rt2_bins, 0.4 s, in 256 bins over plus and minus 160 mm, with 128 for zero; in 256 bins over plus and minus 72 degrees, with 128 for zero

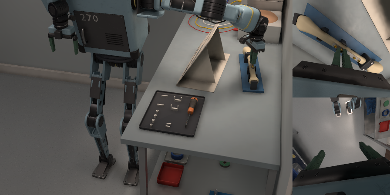R 278 -111 203, 0 0 -100, 0 100 0, 110. L -55 750 88, -1 0 -100, -86 -52 1, 8. Base. Camera 1792 782 1060, -79 -26 -55, -29 96 -2

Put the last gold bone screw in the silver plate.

0 128 128 128 128 128 128 0 128 128 124 128 128 128 255 128 128 128
